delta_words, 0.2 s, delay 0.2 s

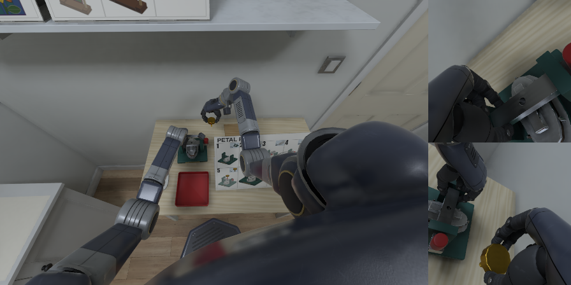R -13 597 528, 0 100 0, -97 0 24, 33, tips 14 23 124, 24 71 125, 6 72 125, -11 43 56, -22 41 51. L -159 698 451, -8 99 -6, 7 -5 -100, 10, tips 15 -29 124, 16 -65 125, 6 -44 72, -10 -40 65, -21 -39 58. Base. Head -27 57. Camera 788, 0 84 55, 100 0 0

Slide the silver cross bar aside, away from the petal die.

R up 1 close 15t504530490i499485496m500485494r500500500l501499501 L right 39 away 2 ccw 1 tipright 8 close 10t504470488i505530487m500500495r500500496l501499496 B500500500
